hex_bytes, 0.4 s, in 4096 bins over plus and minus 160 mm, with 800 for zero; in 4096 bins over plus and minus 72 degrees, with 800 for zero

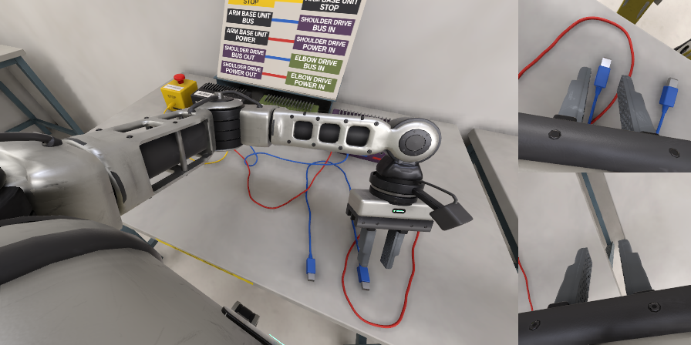R 510 255 48, 17 94 29, 87 0 -50, 30. L 203 362 116, -4 86 -52, -100 0 7, 30. Base. Head 30 49. Camera 428, 0 75 66, 100 0 0

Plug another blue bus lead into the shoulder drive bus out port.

800800800800800800BA981B8138587C5810863BAB800800800800800
